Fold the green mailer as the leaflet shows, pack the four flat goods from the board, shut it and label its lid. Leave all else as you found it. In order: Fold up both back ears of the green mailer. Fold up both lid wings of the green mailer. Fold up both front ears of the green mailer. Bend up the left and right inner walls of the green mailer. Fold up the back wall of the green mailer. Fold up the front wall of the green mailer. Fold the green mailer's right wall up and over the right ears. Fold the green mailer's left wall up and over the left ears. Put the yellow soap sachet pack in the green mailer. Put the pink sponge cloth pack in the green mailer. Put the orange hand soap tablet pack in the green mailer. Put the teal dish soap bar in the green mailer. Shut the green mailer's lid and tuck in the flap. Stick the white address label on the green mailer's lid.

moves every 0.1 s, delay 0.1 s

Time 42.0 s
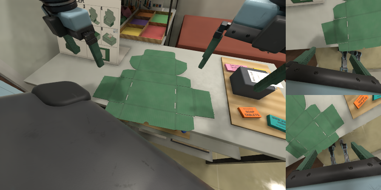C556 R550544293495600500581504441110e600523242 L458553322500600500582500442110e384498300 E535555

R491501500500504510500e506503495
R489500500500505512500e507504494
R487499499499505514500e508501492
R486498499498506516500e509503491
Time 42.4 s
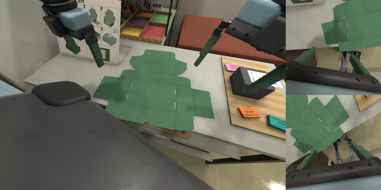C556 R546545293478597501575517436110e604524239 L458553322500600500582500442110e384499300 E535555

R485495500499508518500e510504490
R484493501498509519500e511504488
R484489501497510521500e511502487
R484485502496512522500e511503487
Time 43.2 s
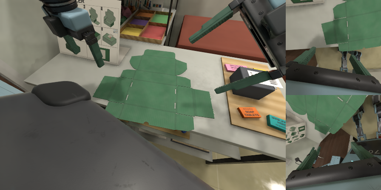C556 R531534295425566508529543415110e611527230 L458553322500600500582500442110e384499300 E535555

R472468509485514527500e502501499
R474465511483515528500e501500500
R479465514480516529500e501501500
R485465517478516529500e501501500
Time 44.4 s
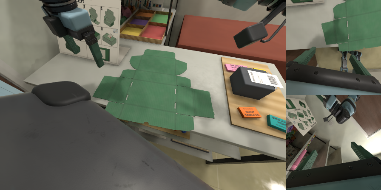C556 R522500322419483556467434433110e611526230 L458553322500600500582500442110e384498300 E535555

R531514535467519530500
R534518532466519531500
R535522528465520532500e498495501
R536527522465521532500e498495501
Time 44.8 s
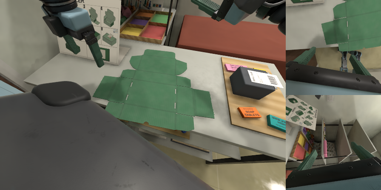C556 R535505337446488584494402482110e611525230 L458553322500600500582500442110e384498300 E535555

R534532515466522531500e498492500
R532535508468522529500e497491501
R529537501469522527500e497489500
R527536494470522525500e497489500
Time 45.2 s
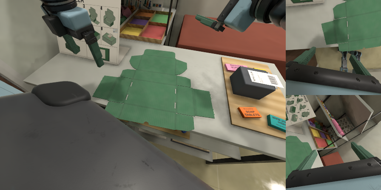C556 R550519343476516596542413525110e610522230 L458553322500600500582500442110e384498300 E535555

R524535488471522523500e498491499
R522534482472522521500e498491499
R522534478473523520500e499492498
R526535474474525519500e501494496
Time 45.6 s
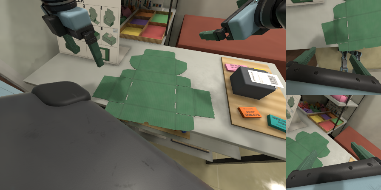C556 R562536337496555583582454534110e609517229 L458553322500600500582500442110e384498300 E535555

R529535471474527518500e502497496
R530533468475527516500e503499495
R528529467477526514500e504500494
R525525466479525512500e503500496
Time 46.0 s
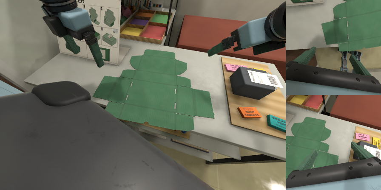C556 R572549326505579561598484512110e610517228 L458553322500600500582500442110e384498300 E535555

R520521467480523510500e503499495
R516517469482521509500
R513513471484519507500
R511510473485516506500
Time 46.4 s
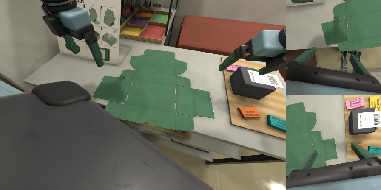C556 R581559312507594533598500479110e612517225 L458553322500600500582500442110e384498300 E535555

R508507476487513505500
R506505480489511504500
R505504484491509503500
R503503488493507502500
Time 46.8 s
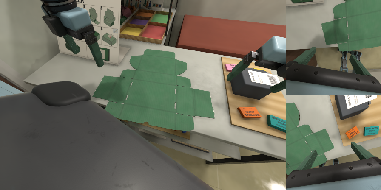C556 R585562301504599512591501459110e613518224 L458553322500600500582500442110e384498300 E535555

R502501491495505501500
R501500495497503500500
R501500498499501500500
hold
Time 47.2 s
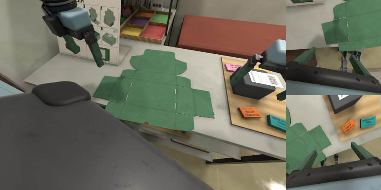C556 R586563297503600504587500451110e614518223 L458553322500600500582500442110e384498300 E535555

hold
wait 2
L500500501
L499501502500498499500
L497501504500497498500
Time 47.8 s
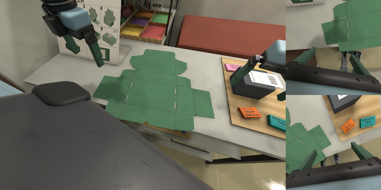C556 R586563297503600504587500451110e614518223 L458553322500600500582500443110e384498300 E535555

L495501505499496497500
L495502507499495496500e491512498
L495503508499495495500e490514498
L494504509498494495500e490517499
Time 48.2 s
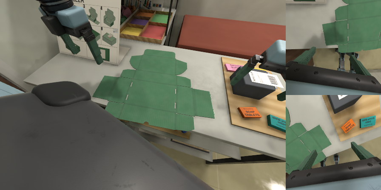C556 R586563297503600504587500451110e614518223 L456553325506600499585495448110e381502300 E535555

L494506510498493494500e490520500
L495508511498493494500
L497508511497493493500
L498510511496493493500
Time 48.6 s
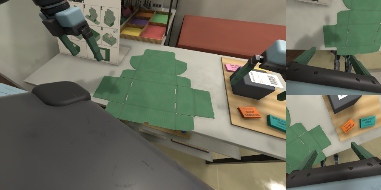C556 R586563297503600504587500451110e614518223 L454556329515599496589485457110e376511300 E535555

L500512511496494493500e495530506
L504514511496494493500e497534509
L508516510495495493500e502533512
L511516510495496494500e505532514
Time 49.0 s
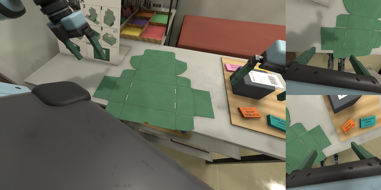C556 R586563297503600504587500451110e614518223 L455562334526596492590472467110e374524302 E535555

L516516509495498495500
L520516508495499495500e513529519
L524517507495500496500e516526520
L528515506496501498500e520522522
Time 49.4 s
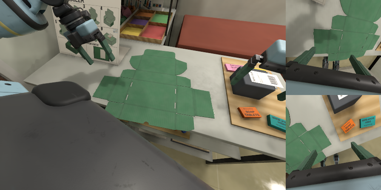C556 R586563297503600504587500451110e614518223 L462569338534593485589463473110e378538309 E535555

L531512504497502499500e524517523
L532510503498503500500e526512523
L533509502499504501500e529508523
L534507501501505503500e531503523
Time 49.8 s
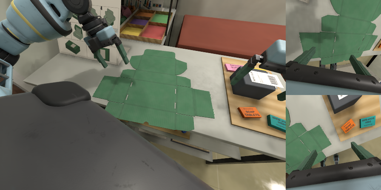C556 R586563297503600504587500451110e614518223 L477574339534592479587461470110e391546321 E535555

L533506501502505504500e531498521
L532504501503505504500e531495519
L530502500504505505500e533492518
L527500500505504506500e532488516
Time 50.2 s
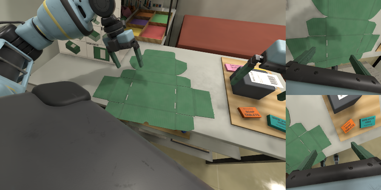C556 R586563297503600504587500451110e614518223 L491576340525595480587469462110e406544330 E535555

L524499501506504506500e530485513
L522498502507503506500e529483511
L519498502507503507500e527483509
L516497503507502507500e522481506
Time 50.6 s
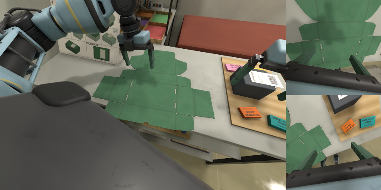C556 R586562297503600504587500451110e614517223 L500575340516598487587480456110e415539334 E535555

L514495504507502505500e519480504
L511496504507501505500e517483503
L508496504507501505500e515486503
L507496504506501504500e514488501
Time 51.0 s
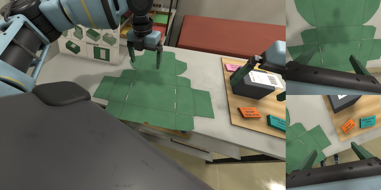C556 R586563297503600504587500451110e614518223 L506574342507600497588492452110e424532336 E535555

L505497503504501503500e510489500
L503497502503500502500e506492500
L502498502503500501500e505495500
L502498501
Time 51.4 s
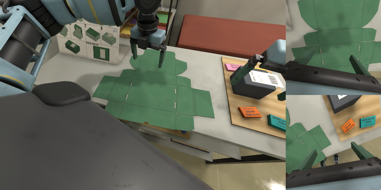C556 R586562297503600504587500451110e614518223 L508573343503600504587499451110e429527336 E535555

L500501500500500501500
L500500500
L500500500500500500500
hold
B501500504
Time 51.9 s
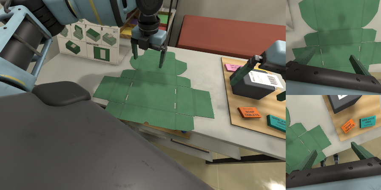C556 R586563297503600504587500451110e614518223 L508573343502600504587500451110e430526337 E535555

B503500516
B506501533
B509501549
B511501560
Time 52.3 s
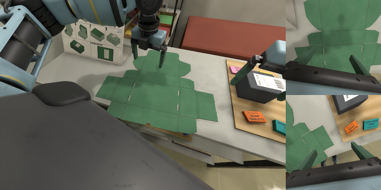C556 R586563297502600504587500451110e614518224 L508573343502600505587500451110e430526337 E535555

B511501564
R500500500 B511501560
B509501551
B507501536
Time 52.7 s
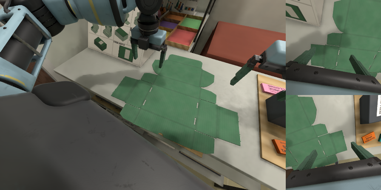C556 R586563297503600504587500451110e614518223 L508573343503600504587500451110e430526336 E535555

B503501518
hold
hold
hold
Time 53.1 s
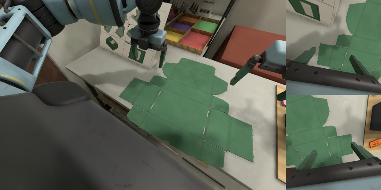C556 R586563297503600504587500451110e614518223 L508573343503600504587500451110e430526336 E535555

hold
hold
hold
hold
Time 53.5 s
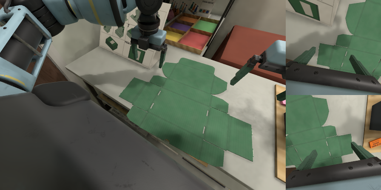C556 R586563297503600504587500451110e614518223 L508573343503600504587500451110e430526337 E535555

E489498
E463494
E429489
E397485
E377482
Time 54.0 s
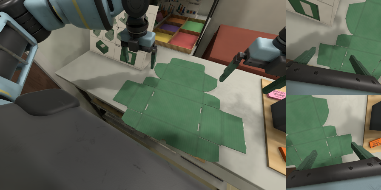C555 R577563307502600504593500463110e614518237 L494573343502600505593500463110e417527326 E528554

E373481
E386483
E414487
E449493
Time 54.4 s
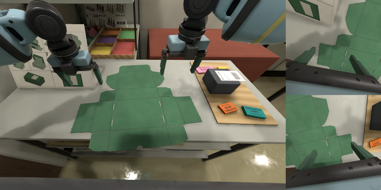C550 R524565334499600505598500519110e592520296 L434575319499600505598500519110e379529264 E495549

hold
hold
hold
hold
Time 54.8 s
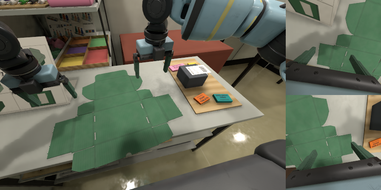C549 R511565336499600505595500531110e583520307 L423575310498600505595500531110e375529248 E487548

hold
hold
R503513504499500500478 L499509502499500500478
R506525507499500500460 L498518503499500500460
R507531509499500499461 L498522504499500499463
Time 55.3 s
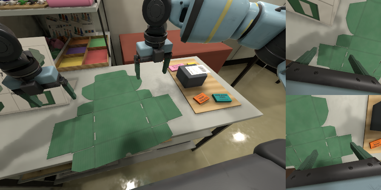C549 R511569337499600504595500532098e583521307 L423578310498600504595500531096e376530248 E487548

R507530509499500499460 L498521504499500499460
R507530509499500500468 L498521504499500500469
R507530510499500500460e503513501 L499521504499500500462
R507531510e502511501 L498521503498500500500
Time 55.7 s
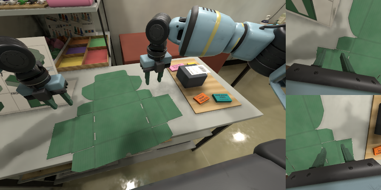C549 R514582341500600502595500532040e585529308 L422587312499600503595500531039e376534249 E487548

R507531509499500499467 L497521504499500499469
R507530508498500499500 L498521504499500499500
R506526508 L498519503
R504517505 L499512502e502503503
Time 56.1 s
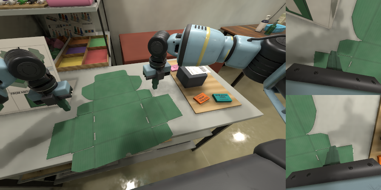C549 R517595345501600500595499532000e585534309 L421596314500600500595500531000e376538250 E487548

Le501497501
L500500500500500500500
hold
R499502500 L500502500
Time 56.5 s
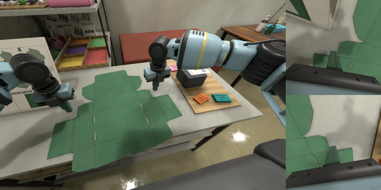C549 R518598346501600500595499532000e585537309 L421599314500600500595500531000e377539251 E487548

R499507500 L501506500
R498514500 L501513500
R498517500 L501517501
R498516500 L502516501
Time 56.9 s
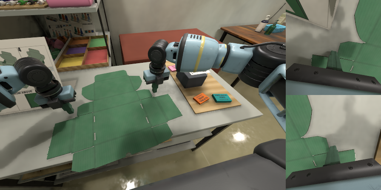C549 R517603346501600500595499532000e585540309 L421603314500600500595500531000e377541251 E487548

R497510499 L503510501
R496503498 L504503502
R495500498 L505501502
R495501499 L506501502
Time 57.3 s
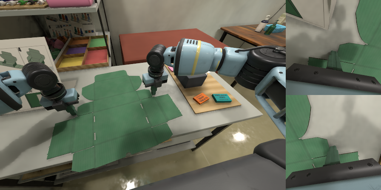C549 R516606345501600500595499532000e584541310 L423606315500600500595500531000e378542252 E487548

hold
R496500500
R496498500 L505498501
R496494499 L505495501
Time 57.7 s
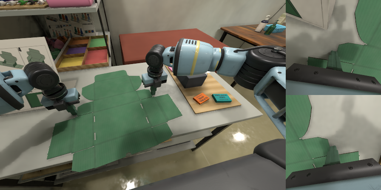C549 R516606346502600500595499531000e583541310 L423606315499600500595501532000e378542253 E487548

R494489498 L505490502
R493486497 L506486502
R490483496 L509482503
R487481495e493489501 L512480504
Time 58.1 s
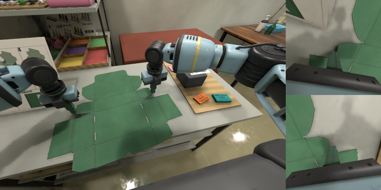C549 R515601345502600500595498531000e583539310 L424601315499600500595501532000e378541253 E487548

R482480494e490488501 L517479505
R478483492e485490502 L522482507
R472489491 L527489509
R469496490 L531496510e517494517
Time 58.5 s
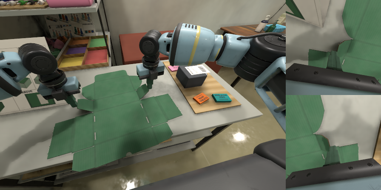C549 R509592344502600501595498531000e579534311 L429592318499600500595501532000e381537257 E487548

R469500490 L531500511
R469499490 L531499511
R472506490 L529505509
R474511491 L526510509
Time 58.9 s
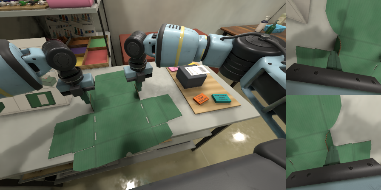C549 R496593339501600500595499532000e569534311 L443593322500600500595500531000e389536264 E487548

R479516493 L521516508
R483520494 L517520506
R489522496 L512522503
R494521498 L507521502e506508505
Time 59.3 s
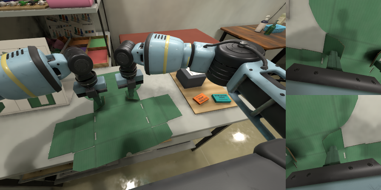C549 R487600336501600500595499532000e560538311 L452600325500600500595500531000e396540270 E487548

R501513501500502500500e501505501 L506514504500502500500e506504504
R508505503500503500500e506500501 L508505506500503500500
R511502504500504500500e511498500 L510502509500504500500
R512503505499504500500 L511503509500504500500
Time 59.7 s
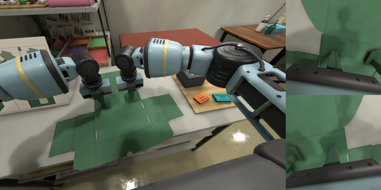C549 R489603337500600500596500528000e561540311 L455603327500600500596500528000e401541273 E487548

R512503504499503500500 L510502508500504500500
R511502504500503500500 L510502508500504500500
R511502504500504500500 L510502508500504500500
R511502504500504500500 L509503508500503500500
